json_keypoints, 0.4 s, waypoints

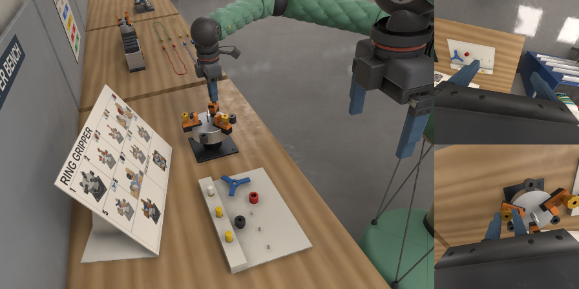R 800 -295 154, 0 0 -100, -6 100 0, 24. L 655 301 376, 0 0 -100, 0 100 0, 110. Camera 964 657 686, -13 -78 -61, -97 24 -10
{"right": {"points": [799.3, -294.8, 273.8, 800.8, -316.9, 153.8, 798.3, -272.9, 153.8]}, "left": {"points": [655.0, 300.4, 496.1, 654.7, 365.6, 376.1, 654.7, 235.6, 376.0]}}

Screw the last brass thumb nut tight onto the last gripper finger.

{"right": {"points": [799.3, -294.6, 273.3, 791.8, -301.6, 153.3, 806.8, -288.1, 153.3]}, "left": {"points": [654.8, 300.5, 495.9, 654.6, 365.6, 376.0, 654.6, 235.6, 375.9]}}
